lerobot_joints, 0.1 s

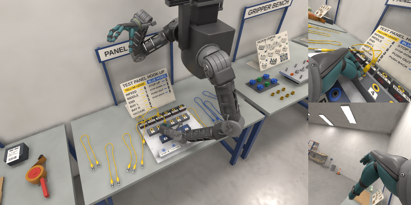R joints 59 12 -35 133 27 -82 47, 440 58 737, 47 60 -65, 63 28 72, 96, tips 15 -12 123, 21 106 124, 4 106 125, -13 107 122. L joints -15 31 -40 87 -54 28 123, 254 34 54, -25 -82 -51, -94 33 -6, 0, tips 16 -42 123, 16 -53 125, 6 -44 71, -10 -41 63. Torso joints 567. Base. Camera 481 895 1109, -14 -72 -68, -96 27 -9
{"right_j1.pos": 58.5, "right_j2.pos": 12.0, "right_j3.pos": -34.7, "right_j4.pos": 133.4, "right_j5.pos": 27.3, "right_j6.pos": -81.6, "right_j7.pos": 47.0, "right_grip.pos": 100, "right_thumb_x.pos": 15.0, "right_thumb_y.pos": -12.0, "right_thumb_z.pos": 123.1, "right_index_x.pos": 21.1, "right_index_y.pos": 105.7, "right_index_z.pos": 124.2, "right_middle_x.pos": 4.0, "right_middle_y.pos": 106.2, "right_middle_z.pos": 125.3, "right_ring_x.pos": -12.5, "right_ring_y.pos": 106.7, "right_ring_z.pos": 121.6, "left_j1.pos": -14.8, "left_j2.pos": 31.4, "left_j3.pos": -40.1, "left_j4.pos": 86.7, "left_j5.pos": -53.7, "left_j6.pos": 27.6, "left_j7.pos": 123.3, "left_grip.pos": 0, "left_thumb_x.pos": 15.8, "left_thumb_y.pos": -41.7, "left_thumb_z.pos": 123.3, "left_index_x.pos": 16.4, "left_index_y.pos": -53.0, "left_index_z.pos": 125.3, "left_middle_x.pos": 6.1, "left_middle_y.pos": -43.7, "left_middle_z.pos": 71.0, "left_ring_x.pos": -9.8, "left_ring_y.pos": -41.0, "left_ring_z.pos": 62.6, "t1.pos": 567.2, "forward.pos": 0.0, "left.pos": 0.0, "turn_left.pos": 0.0}

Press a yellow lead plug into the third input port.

{"right_j1.pos": 58.5, "right_j2.pos": 12.1, "right_j3.pos": -34.6, "right_j4.pos": 133.5, "right_j5.pos": 27.4, "right_j6.pos": -81.7, "right_j7.pos": 47.0, "right_grip.pos": 100, "right_thumb_x.pos": 14.9, "right_thumb_y.pos": -11.9, "right_thumb_z.pos": 123.1, "right_index_x.pos": 21.1, "right_index_y.pos": 105.6, "right_index_z.pos": 124.3, "right_middle_x.pos": 3.9, "right_middle_y.pos": 106.2, "right_middle_z.pos": 125.3, "right_ring_x.pos": -12.6, "right_ring_y.pos": 106.7, "right_ring_z.pos": 121.6, "left_j1.pos": -14.7, "left_j2.pos": 30.7, "left_j3.pos": -40.3, "left_j4.pos": 85.9, "left_j5.pos": -53.5, "left_j6.pos": 28.3, "left_j7.pos": 122.9, "left_grip.pos": 0, "left_thumb_x.pos": 15.8, "left_thumb_y.pos": -37.7, "left_thumb_z.pos": 123.3, "left_index_x.pos": 16.4, "left_index_y.pos": -55.0, "left_index_z.pos": 124.3, "left_middle_x.pos": 6.1, "left_middle_y.pos": -43.7, "left_middle_z.pos": 72.0, "left_ring_x.pos": -9.8, "left_ring_y.pos": -40.0, "left_ring_z.pos": 63.6, "t1.pos": 567.2, "forward.pos": -0.1, "left.pos": 0.0, "turn_left.pos": 0.0}
